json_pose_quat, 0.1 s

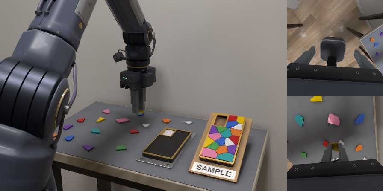R 399 -521 66, 0 0 -100, 48 -88 0, 17. L 446 -7 251, 0 0 -100, 0 -100 0, 110. Base. Camera -485 -191 437, 88 -35 -33, -37 -93 0
{"right": {"position": [0.399, -0.521, 0.066], "rotation": [0.001, -0.969, -0.249, -0.001], "gripper": 0.017}, "left": {"position": [0.446, -0.007, 0.251], "rotation": [0.001, -1.000, 0.000, 0.001], "gripper": 0.110}, "base": [0.000, 0.000, 0.000]}

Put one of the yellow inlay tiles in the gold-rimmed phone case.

{"right": {"position": [0.359, -0.551, 0.064], "rotation": [0.001, -0.999, -0.050, -0.001], "gripper": 0.012}, "left": {"rotation": [0.000, -1.000, 0.000, 0.000]}}
